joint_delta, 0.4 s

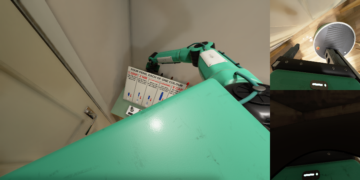R joints 60 41 -103 55 -96 48 -112, 627 -451 854, 5 -6 -100, -74 -67 0, 26. L joints -36 24 -20 94 8 -53 25, 130 289 706, 0 0 -100, 0 -100 0, 110. Torso joints 903. Base. Head -26 60. Camera 113 -30 1677, 45 -22 -87, -43 -90 0

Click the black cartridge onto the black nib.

R492491502482504494492500 B500500500
